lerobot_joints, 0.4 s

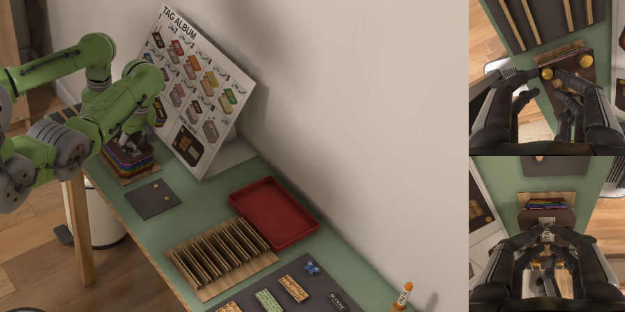R joints -32 10 44 36 162 100 -4, 495 127 81, -2 26 -97, -100 -7 0, 8, tips 18 -12 147, 18 12 146, -18 12 147, -18 -12 147. L joints 1 -24 62 59 40 -119 -158, 452 204 75, 0 0 -100, 95 -30 0, 24, tips 19 19 146, 18 -20 146, -18 -20 147, -18 20 146. Torso joints 793. Base. Camera -11 -1001 1239, 43 58 -70, 84 -53 8
{"right_j1.pos": -31.9, "right_j2.pos": 10.2, "right_j3.pos": 43.9, "right_j4.pos": 36.3, "right_j5.pos": 162.3, "right_j6.pos": 100.2, "right_j7.pos": -3.9, "right_grip.pos": 6, "right_thumb_x.pos": 18.2, "right_thumb_y.pos": -11.7, "right_thumb_z.pos": 146.9, "right_index_x.pos": 18.4, "right_index_y.pos": 12.1, "right_index_z.pos": 146.3, "right_middle_x.pos": -18.4, "right_middle_y.pos": 11.7, "right_middle_z.pos": 146.7, "right_ring_x.pos": -18.4, "right_ring_y.pos": -11.9, "right_ring_z.pos": 146.6, "left_j1.pos": 0.9, "left_j2.pos": -23.8, "left_j3.pos": 61.5, "left_j4.pos": 58.6, "left_j5.pos": 40.1, "left_j6.pos": -118.6, "left_j7.pos": -158.1, "left_grip.pos": 19, "left_thumb_x.pos": 18.8, "left_thumb_y.pos": 19.5, "left_thumb_z.pos": 146.1, "left_index_x.pos": 18.4, "left_index_y.pos": -20.2, "left_index_z.pos": 146.5, "left_middle_x.pos": -18.4, "left_middle_y.pos": -19.9, "left_middle_z.pos": 146.7, "left_ring_x.pos": -18.4, "left_ring_y.pos": 19.8, "left_ring_z.pos": 146.5, "t1.pos": 792.9, "forward.pos": 0.0, "left.pos": 0.0, "turn_left.pos": 0.0}

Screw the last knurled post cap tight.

{"right_j1.pos": -31.8, "right_j2.pos": 10.0, "right_j3.pos": 43.3, "right_j4.pos": 36.3, "right_j5.pos": 162.9, "right_j6.pos": 99.4, "right_j7.pos": -3.8, "right_grip.pos": 14, "right_thumb_x.pos": 18.0, "right_thumb_y.pos": -11.5, "right_thumb_z.pos": 147.0, "right_index_x.pos": 18.4, "right_index_y.pos": 21.6, "right_index_z.pos": 149.6, "right_middle_x.pos": -18.4, "right_middle_y.pos": 12.0, "right_middle_z.pos": 146.8, "right_ring_x.pos": -18.4, "right_ring_y.pos": -11.9, "right_ring_z.pos": 146.5, "left_j1.pos": 0.9, "left_j2.pos": -22.8, "left_j3.pos": 63.6, "left_j4.pos": 54.5, "left_j5.pos": 39.4, "left_j6.pos": -117.2, "left_j7.pos": -136.8, "left_grip.pos": 19, "left_thumb_x.pos": 18.5, "left_thumb_y.pos": 20.2, "left_thumb_z.pos": 146.1, "left_index_x.pos": 18.4, "left_index_y.pos": -20.3, "left_index_z.pos": 146.7, "left_middle_x.pos": -18.4, "left_middle_y.pos": -19.7, "left_middle_z.pos": 146.5, "left_ring_x.pos": -18.4, "left_ring_y.pos": 19.6, "left_ring_z.pos": 146.4, "t1.pos": 792.6, "forward.pos": -0.1, "left.pos": 0.0, "turn_left.pos": 0.0}
